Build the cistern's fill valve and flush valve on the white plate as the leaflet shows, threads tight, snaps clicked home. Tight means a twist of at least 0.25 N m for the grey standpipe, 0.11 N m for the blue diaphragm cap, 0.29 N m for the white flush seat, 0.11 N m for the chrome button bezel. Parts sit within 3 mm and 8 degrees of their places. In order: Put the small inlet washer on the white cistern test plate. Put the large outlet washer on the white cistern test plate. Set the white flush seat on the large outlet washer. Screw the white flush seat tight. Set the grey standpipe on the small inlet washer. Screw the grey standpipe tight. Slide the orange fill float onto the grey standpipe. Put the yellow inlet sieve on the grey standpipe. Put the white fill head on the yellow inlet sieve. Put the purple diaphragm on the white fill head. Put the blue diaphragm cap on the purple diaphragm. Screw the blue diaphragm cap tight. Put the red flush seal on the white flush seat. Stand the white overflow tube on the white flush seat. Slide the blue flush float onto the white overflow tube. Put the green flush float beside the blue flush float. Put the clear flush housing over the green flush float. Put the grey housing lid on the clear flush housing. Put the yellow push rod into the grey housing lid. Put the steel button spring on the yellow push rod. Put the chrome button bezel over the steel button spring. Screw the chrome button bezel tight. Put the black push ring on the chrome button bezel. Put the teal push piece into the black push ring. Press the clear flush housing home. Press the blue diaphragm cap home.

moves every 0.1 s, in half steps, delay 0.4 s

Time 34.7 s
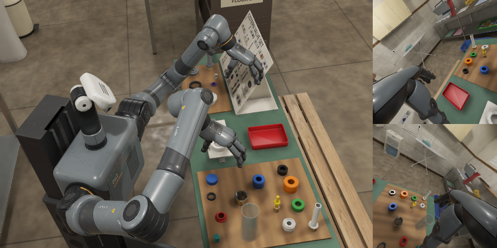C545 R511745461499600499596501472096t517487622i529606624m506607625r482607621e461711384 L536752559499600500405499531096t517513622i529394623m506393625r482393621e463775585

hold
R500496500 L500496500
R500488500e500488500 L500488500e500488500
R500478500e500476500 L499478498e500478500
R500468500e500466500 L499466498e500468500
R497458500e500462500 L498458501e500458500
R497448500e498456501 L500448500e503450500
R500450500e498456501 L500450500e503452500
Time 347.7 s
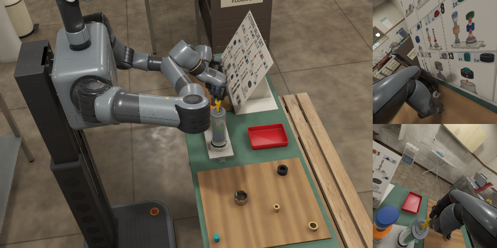C545 R511758542502600499598498480000t517537623i524554624m506553624r486543556e491699457 L512824656500600499461500408036t517480624i526427625m506427624r487459567e413766622

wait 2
R499512498 Lt500493500i500505500m500505500
R499526498
R499536498 Li500505500
R499540498e503514505 Lt500495500i499505500m500505500
R499536498e501510504 Lt500496500i500505500m500505500e500496507
R500528500 Lt500495500i499505500
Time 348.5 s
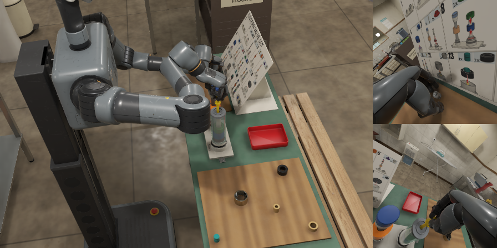C545 R511760542502600499598498480000t517537623i524554624m506553624r486543556e491699457 L512824656500600499461500408031t517477624i526429625m506429624r487459567e413766622

R500522500 Lt500495500i499506500m500505500
R500518500 Lt500495500i499506500m500505500
Lt500495500i499506500m500505500
Lt500500499i500501499m500505500
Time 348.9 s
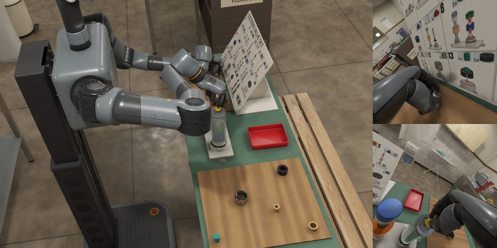C545 R511768542502600499598498480000t517537623i524554624m506553624r486543556e491703458 L512824656500600500461500408017t517470624i525436625m506436624r487459567e413766623

Lm500505500
R500502500 Li500500499m500505500
Rt500506498m500497498 L500498500m500505500
Rt500502500i500499500m500499500 L500482500t501496499i500502499m500500499r500500499
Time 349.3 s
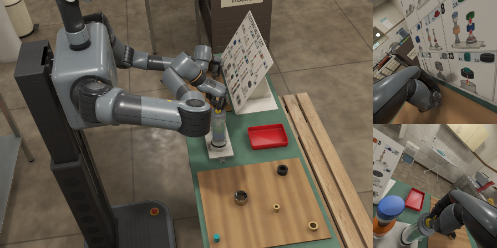C545 R511770542502600499598498480000t517537623i524554624m506553624r486543556e491704458 L512824656500600499461500408010t516467624i525440626m506441624r487459567e413766623

Rt500499500i500501500m500501500 L500462500498504501500t501492498i500504499m500501498r500500497
Rt500499500i500502500m500501500 L501438494498510501500t501489498i500506499m500502498
Rt500498500i500502500m500502500 L501420487500518500500t501492498i500505499m500502499r500500497
Rt500498500i500503500m500503500 L500404476500522500500t501495499m500501500r500500497
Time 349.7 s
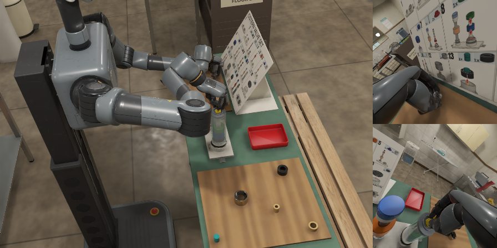C545 R511770542502600499598498480000t517537623i524554624m506553624r486543556e491704458 L512823656500600499461499408009t516468623i525439625m506447625r487459567e413766623

Rt500494500i501508500m500508500r500499502 L498400462500526500500t501494499i499507498r500500497e484484526
Rt500488500i501514500m500516500r500499505 L496404449500526500500t501493498m500501499r500500497e487484524
R500496500t500484500i502516500m500518500r500497507 L496412435498526501500t501492498r500500497
R500478500t500482500i502517500m500518500r500498507 L498422421498528501500t502491497i499509497m500503499
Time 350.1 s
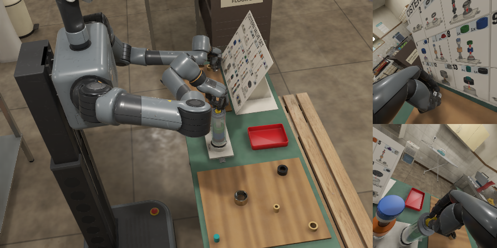C545 R511770542502600499598498480005t517535623i524557625m506555624r486543556e491704458 L512806653500600499450499413006t516465623i525439625m506447623r487459563e409764627

R501464494t500481500i502517500m500517500r500499505 L500430412498528501500r500499497
R506480467t500484500i501515500m500515500r500500503 L499438408500526500500m500502500
R514512436t500491500e482492439 L499446405500526500500
R519542416r500500501e473502426 L500452400498526501500r500499499
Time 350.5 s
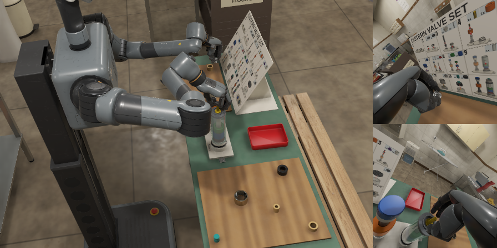C545 R511770542502600499598498480033t517522623i526571625m506571624r487541562e491704458 L511789643500600499436499423005t516465623i525439625m506447623r487459560e408762630

R522560409500500503500e466512424 L501458397498528501500
R522566409e461512427 L500462395498528501500e535498490
R521566412e459510431 L498462396498526501500e540496487
R521564412e457508439 L498462396500526500500e546498482
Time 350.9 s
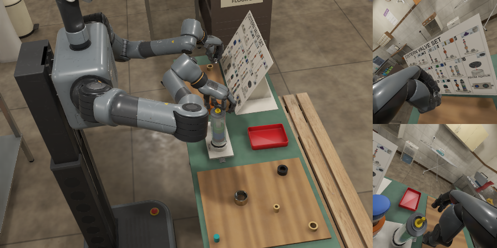C545 R513768533502600499598498480066t517505624i527588625m506588624r487540566e489702451 L511776623500600499422500437005t516465623i525440625m506448623r487458557e410762630

R521566412e457508445 L496464397500526500500e550502477
R522562413500500500500e459506453 L496462397498526501500e553500475
R522562413e460506457 L498462396498526501500
R522564413e461510462 L500464395500528500500
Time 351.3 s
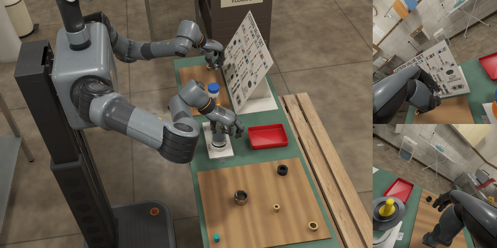C545 R517782514500600499598499480067t517505623i527588625m506589624r487540566e481704436 L511768600500600499411499454005t516465623i525440625m506448623r486457557e418762628

R521566415500500500500e465510468 L500466395499528498500
R521564419e474506477 L500468392498526501500
R520558425 L502472391498526501500
R516542440 L501488397498526501500
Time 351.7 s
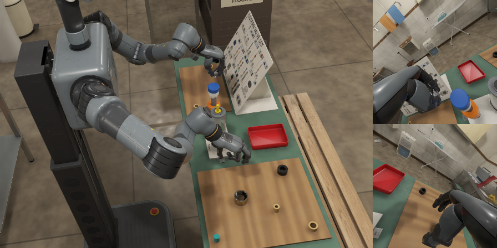C545 R522796495500600499598500481067t517505623i527588625m506589624r487540566e472705425 L511760578499600499404499472005t516465623i525440625m506448623r486457557e429761622

R507528458501500502500 L499510408497524500500t502493498m500499500
R503512480 L499530440499520498500t502494499i499508498
L500538473499514498500t502493498
L499528496t502491498i499509497m500501500
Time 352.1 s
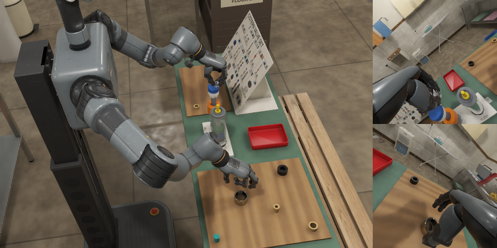C545 R526809478500600498598500481067t517505623i527588625m506589624r487540567e466707420 L511754555499600499400499492004t516465623i525440625m506448623r486457557e443759612

L500510503498502501500t501492498i499508497m500501500
Lt501494498i499507497m500500501
L500500500m500499500
R499504498 L499502498
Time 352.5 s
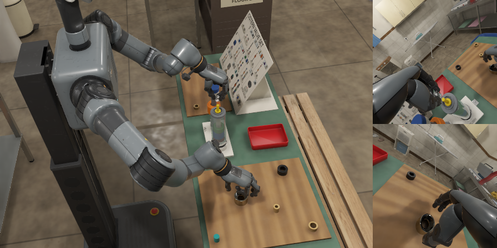C545 R527812474499600499598501481067t517505623i527588625m506589624r487540567e464708418 L511760543499600499400499505005t516466623i525440625m506448623r486457557e445759608

R498524497 L500510500499500498500
R499544496500502500500 L500520500
R500546497 L500524500
R502536499 L500522500
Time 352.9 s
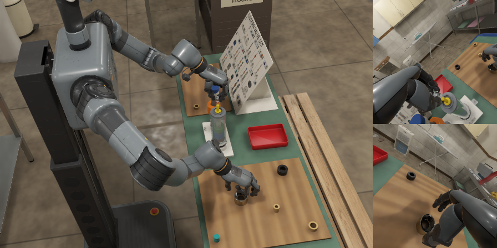C545 R527812474499600499598501481067t517505623i527588625m506589624r487540567e464708418 L511760543499600499400499505006t516466623i525440624m506448623r486457557e444760608

R499520498 L499518498
L497514500
L498508501
hold
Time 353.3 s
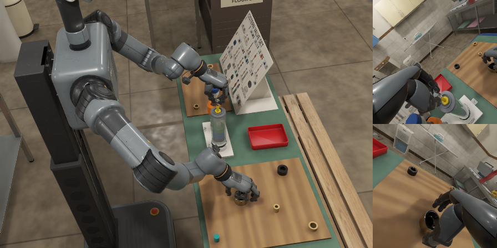C545 R527820474499600499598501480067t517505623i527588625m506589624r487540567e465713420 L511764543499600498400500505006t516466623i525440624m506447623r486457557e442761609

hold
hold
hold
hold
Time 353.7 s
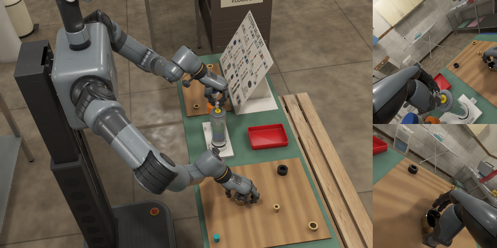C545 R527821474499600499598501480067t517505623i527588625m506589624r487540567e466714420 L511767543500600498400500505006t516466623i525440624m506447623r486457557e440762610

hold
hold
Lt503493499m500501500
hold
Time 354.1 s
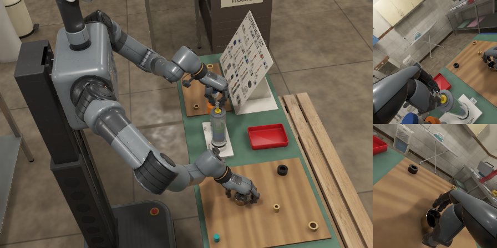C545 R527821473499600499598501480067t517505623i527588625m506589624r487540567e466714420 L511767543499600498400500505006t516466623i525440624m506447623r486457557e440762610

hold
hold
hold
Rt500506500i500495500m500495500 L500510500t501494499i500505499
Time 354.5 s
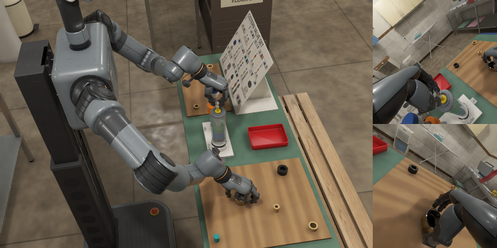C545 R527821473499600499598501480067t517505623i527588625m506589624r487540567e466714420 L511767543499600498400500505006t517467624i525440624m506448623r486457557e440762610

L500522500t501496499m500499500r500500501
Rt500506500i500495500m500495500 L500524500r500501502
Rt500505500i500495500m500495500 L498520501t501494498
Rt500504500i500495500m500495500 L500516500t501495498
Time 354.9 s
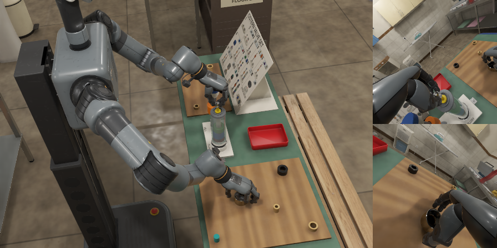C545 R527821473499600499598501480066t517506624i527588625m506588624r487540567e466714420 L511767543500600498400500505006t517467624i525440625m506448623r486457557e440762610

Rt500504500i500495500m500495500 L500514500t501495499r500500501
Rt500504500i500495500m500495500
Rt500504500i500495500m500496500
Rt500504500i500495500m500496500 Lt501494498m500501500
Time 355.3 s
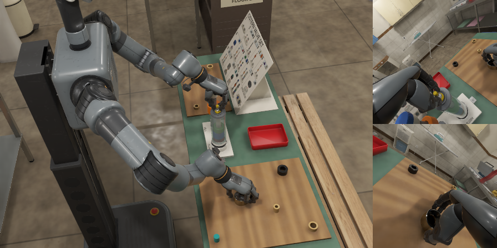C545 R527821474499600499598501480053t517512624i527582625m506582624r487540567e466714420 L511772543499600498400499505006t517467624i525440625m506447623r487458559e438763610

Rt500499500i500501500m500496500 Lt501493498i500506498r500500499
Ri500501500m500496500 Lt501494499i500505499
Rt500504500i500498500m500499500 Lt501498500i500502500
Rt500513498i499493499m500497499r500500498 Lt500501500i500499500m500499500r500500501
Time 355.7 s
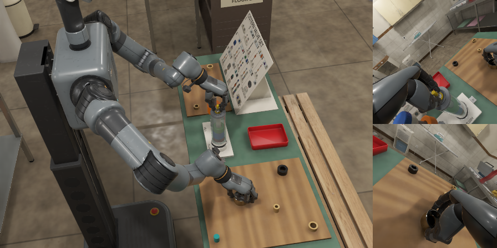C545 R527821474499600499598501480044t517515624i526577625m506576624r487540567e466714420 L511773543500600498400500505007t516467624i525440625m506447623r487458559e438763611

Rt501521496i499490498m500494498r500500497 Lt500502500i500499500m500498500r500500501
Rt501521496i499490498m500492498 Lt500502500i500498500m500497500
Rt502520496i499488498m500490497r500500497 Lt501503500i500498500m500496500
Rr500500497 L500500500t501505500i501494499m500492500r500500501
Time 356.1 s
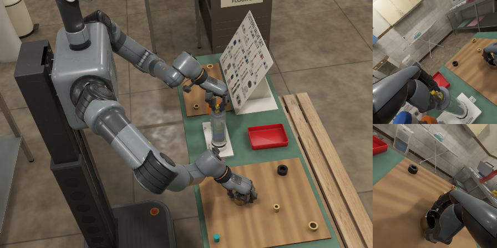C545 R527821474499600499598501480044t517515624i526576625m506574624r487540566e466714420 L511773543500600498400500505007t516467624i525440625m506447624r487458559e438763611

Lt501510500i501488499m500486501r500501504
Rr500500497 Lt500514500i501485500m500482501r500501505
Lt500514500i501486500m500482501r500501505
Li501492500
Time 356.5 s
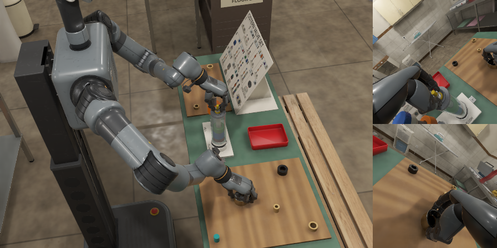C545 R527821473499600499598501480040t516518623i526575625m506574624r487540562e466714420 L511773543499600498400500505014t517470624i525437625m506442623r487458560e438763611

Rt503520496m500491498r500501498 Lr500500502
hold
R500500503
R500496500r500501498 L500496500
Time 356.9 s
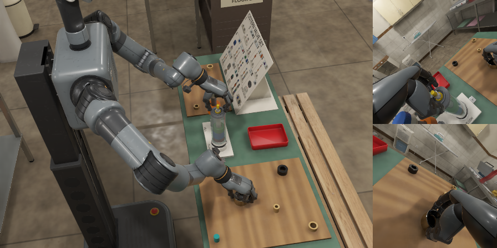C545 R527821473499600499598501480040t516518623i526575625m506574624r487540560e466714420 L511773543499600498400500505045t517484624i526422625m506424625r487459565e438763611

R500482500500496500500e499482496 L500480500
R500462500500488500500e495468489 L500460503e518490502
R499438508499470498500e485450482 L498450514
R494422523500450500500e476442476 L496450532
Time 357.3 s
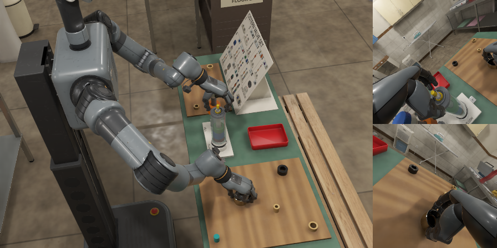C545 R527821474499600499598501480040t517517623i526575625m506574624r487541558e466714420 L511773543499600498400500505050t517487624i527420625m506420625r487459566e438763611

R490414541498434501500e471440479 L494464565
R485410555500426500500e475436486 L495480594
R481410567500422500500e485436496 L494492607
R481412574500422500500e497438507 L496496606
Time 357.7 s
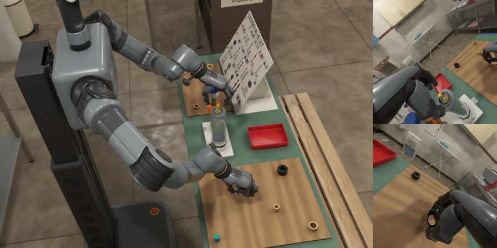C545 R526809476500600498600500502040t517517623i526575625m506574624r487542556e462705417 L511764546500600498400500505050t517487624i527420625m506420625r487459566e441761612

R483424570501428502500e505444514 L497498597
R485432559501434502500e513440522 L497498586502500499500
R487442551498444501500e517440527 L496498574
R489450544498454501500e519444531 L498498560
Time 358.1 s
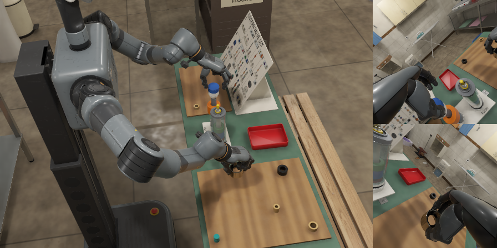C545 R523791490501600498584500555040t517517623i526575625m506574624r487542556e459691415 L510761567500600498400500505050t517487624i527420625m506420625r487459566e430760624

R490460539500462503500e522444538 L498502550
R494462536500466500500e521438544 L499500547
R494462533499466498500e518452539 L497500548
R493456539497460500500e513482522 L497500556
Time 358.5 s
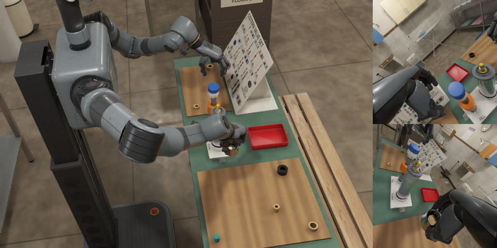C545 R520779500502600498557501582040t517517623i526575625m506574624r487542556e461682419 L509760582500600499400500506050t517487624i527420625m506420625r487459566e423758630

R487450548498452501500e515506511 L498498563
R485448555500448503500e521520509 L499498569
R485438562500440503500 L499498582
R483428570500428503500 L496500598501500502500
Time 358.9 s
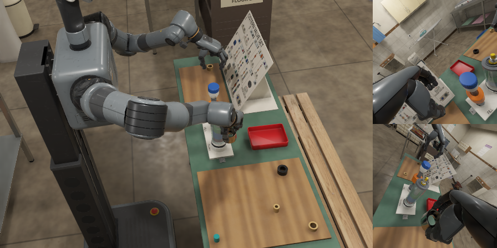C545 R519770508503600498533501594040t517517623i526575625m506574624r487542556e465671427 L509760593500600499400500506050t517487624i527420625m506420625r487459566e417757633

R480426583501422502500 L493506608
R477440592501420502500e562512578 L494512602
R479482585498424501500e567520595 L497522576
R486526574498428501500e563538597 L499528544
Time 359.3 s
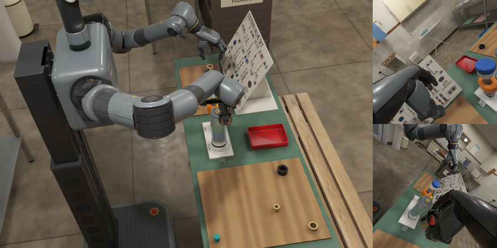C545 R515756522503600499485501599040t517517623i526575625m506574624r487542556e472674432 L509760612500600499400500506050t517487624i527420625m506420625r487459566e408755638

R492550545500440500500e547546577 L503520518e493508493
R497552517500456500500
R499534498500476500500
R498512497 L498498497
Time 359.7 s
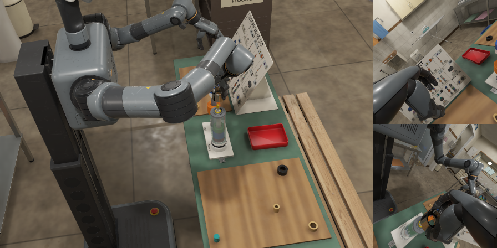C545 R511751540502600500433502575040t517517623i526575625m506574624r487542556e485679450 L508764629499600499400500506050t517487624i527420625m506420625r487459566e402754639

hold
hold
hold
hold
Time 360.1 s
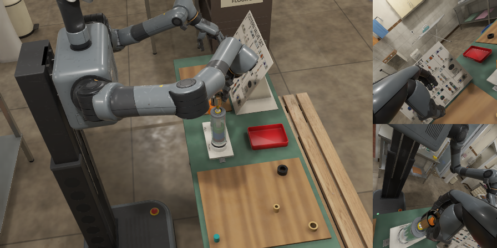C545 R510759542502600501419501559040t517517623i526575625m506574624r487542556e489685457 L508765629499600499400499506050t517487624i527420625m506420625r487459566e402755638

R503500500
hold
hold
L498498501
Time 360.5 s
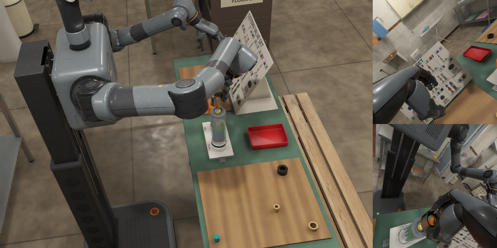C545 R510758542502600501419501559040t517517623i526575625m506574624r487542556e489685457 L508765630499600499400499506050t517487624i527420625m506420625r487459566e402755638

hold
hold
R500510497501500502500
R499520496 L500500497
R500522497
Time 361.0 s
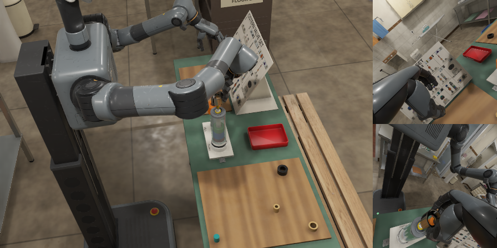C545 R510758542502600501419501559040t517517623i526575625m506574624r487542556e489685457 L508765629499600499400499506050t517487624i527420625m506420625r487459566e402755638

R500518500 L500500500
R500516500
R500514500
R500508500
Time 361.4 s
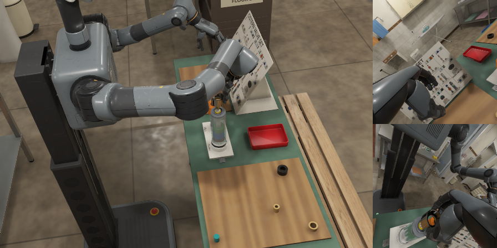C545 R510760542502600501419501559040t517517623i526575625m506574624r487542556e490686457 L508765629499600499400499506050t517487624i527420625m506420625r487459566e402755638

Rt503520496i499489498r500501500
hold
hold
hold
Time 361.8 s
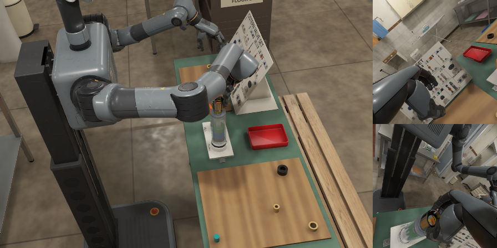C545 R510764542501600501419500559040t517517623i526575625m506574624r487542556e490688458 L508765629499600499400499506050t517487624i527420625m506420625r487459566e402755638

hold
hold
R497500500
hold
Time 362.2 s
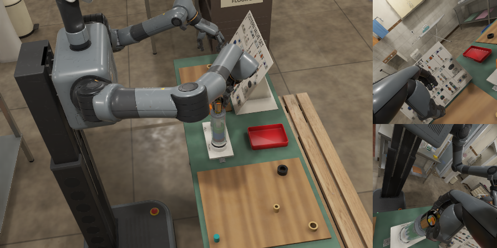C545 R510764542502600501419501559040t518517623i526575625m506574624r486543556e490688458 L508765629499600499400499506050t517487624i527420625m506420625r487459566e402755638

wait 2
R500510500
R502520499e503502508
R502524499e503504508
R500520500
R499518498
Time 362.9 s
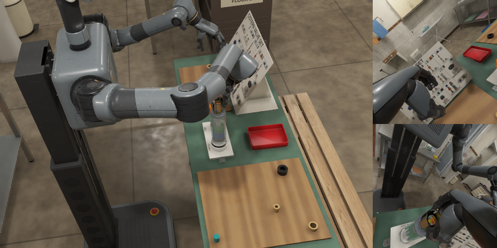C545 R510765542502600501419501559040t518517623i526575625m506574624r486543556e490689457 L508765629499600499400499506050t517487624i527420625m506420625r487459566e402755638

R499512498
R500506500
R500502500
hold
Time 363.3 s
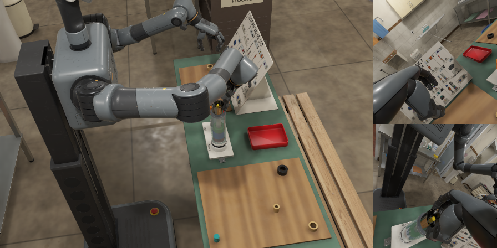C545 R510770542501600501419500559040t518517623i526575625m506574624r486543556e491690458 L508765629499600499400499506050t517487624i527420625m506420625r487459566e402755638

hold
Re501516494
Re501546484
Re498570477 Le499502498
R500502497500500500500e494580477 Le500502497
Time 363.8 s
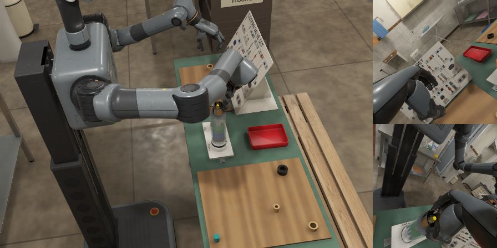C545 R510771542501600501419500559040t518518623i526575625m506574624r486543556e491691459 L508765629499600499400499506050t517487624i527420625m506420625r487459566e402755638

Re491584484
Rt501519496m500490497e488584489
R500502500e484588499
Re481590508
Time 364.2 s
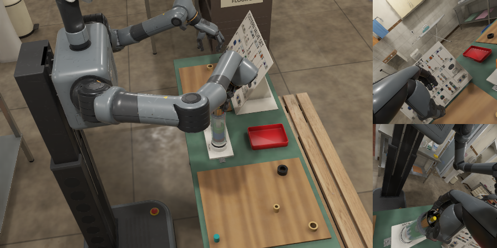C545 R510771542501600501419500559040t518518623i526575625m506574624r486543556e490703454 L508765630499600499400500506050t517487624i527420625m506420625r487459566e402755638

Re479586515
Re474586523
Re471586532
Re467582540
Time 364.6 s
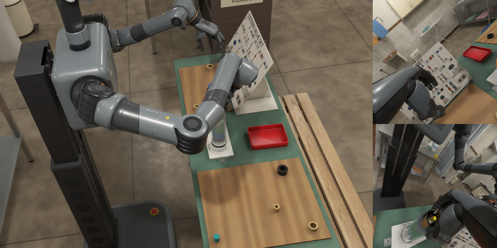C545 R510771542501600502419500559040t517518623i526575625m506574624r486543556e488717453 L508765629499600499400499506050t517487624i527420625m506420625r487459566e402755638

Re464578550
Re464566552
Re478540535
hold
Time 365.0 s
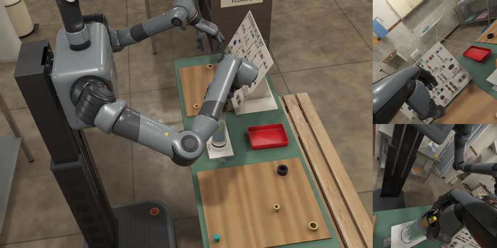C545 R510771542501600502419500559040t517518623i526575625m506574624r486543556e483735458 L508765629499600499400499506050t517487624i527420625m506420625r487459566e402755638

hold
hold
hold
R500504497500516500500t502523495i499487497m500488496e497498482
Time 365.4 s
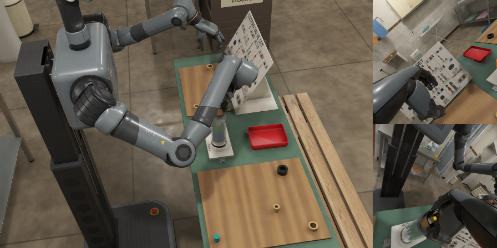C545 R510771542501600502419500559040t517518623i526575625m506574624r486543556e476748467 L508765629499600499400499506050t517487624i527420625m506420625r487459566e402755638

R500508497500536500500t502527493i499485497m500486495e491502462
R500508497500566500500t503528493e472520449
R500508497500592500500i499485497e450538447
R500508497500606500500e437546452
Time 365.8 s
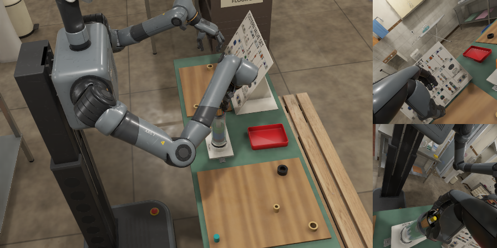C545 R510771542501600501422500563040t517518623i526575624m506574624r486543556e476748466 L508765630499600499400500506050t517487624i527420625m506420625r487459566e402755638

R500508497500608500500e433546464
R499508498500608500500e435546477
R499508498500608500500e441544495
R499508498498608501500e449540514
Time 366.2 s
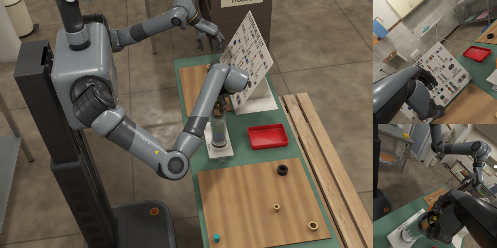C545 R510771542502600500462500593040t516518623i526575624m506574624r486543556e471752458 L508765629499600499400500506050t517487624i527420625m506420625r487459566e402755638

R498508501498608501500e457536533
R498508501499608498500
R498508501499608498500
R498508501498608501500
